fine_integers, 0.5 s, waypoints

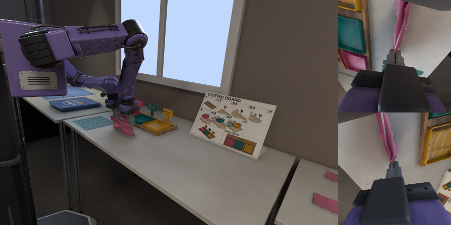R 447 -5 90, 20 6 -98, 94 28 21, 2. L 405 127 92, 20 6 -98, -93 -29 -21, 7. Base. Camera 87 -959 473, 51 81 -29, 85 -51 8
44719,-454,9007,17922,24085,2514,215,40475,12737,9198,-23846,17637,-1884,715,0,0,0

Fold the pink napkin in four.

41735,-757,6807,17008,22961,4799,263,37490,12433,7198,-22413,16587,-3423,731,1,1,-1
